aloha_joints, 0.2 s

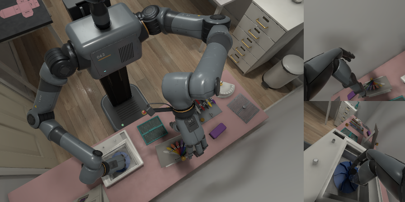R joints 10 50 -17 107 81 -75 -54, 489 -241 57, -1 0 -100, 19 98 0, 9, tips 15 29 123, 25 62 125, 6 45 63, -14 43 56. L joints 102 50 -63 83 -104 89 -126, 590 11 462, 0 0 -100, -100 0 0, 96, tips 17 13 122, 29 -106 123, 6 -107 125, -18 -107 121. Torso joints 696. Base. Camera 612 -144 1043, -31 23 -92, 54 84 3
[1.773, 0.872, -1.101, 1.448, -1.810, 1.548, -2.193, 1.00, 0.017, 0.013, 0.122, 0.029, -0.106, 0.123, 0.006, -0.107, 0.125, -0.018, -0.107, 0.121, 0.178, 0.865, -0.292, 1.868, 1.409, -1.314, -0.935, 0.09, 0.015, 0.029, 0.123, 0.025, 0.062, 0.125, 0.006, 0.045, 0.063, -0.014, 0.043, 0.056, 0.696, 0.000, 0.000, 0.000]

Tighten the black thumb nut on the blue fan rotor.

[1.773, 0.871, -1.101, 1.447, -1.811, 1.547, -2.193, 1.00, 0.017, 0.013, 0.122, 0.029, -0.106, 0.123, 0.006, -0.107, 0.125, -0.018, -0.107, 0.121, 0.054, 0.857, -0.261, 1.990, 1.205, -1.160, -0.592, 0.00, 0.017, 0.039, 0.121, 0.024, 0.053, 0.122, 0.006, 0.045, 0.063, -0.013, 0.043, 0.056, 0.696, 0.000, 0.000, 0.000]
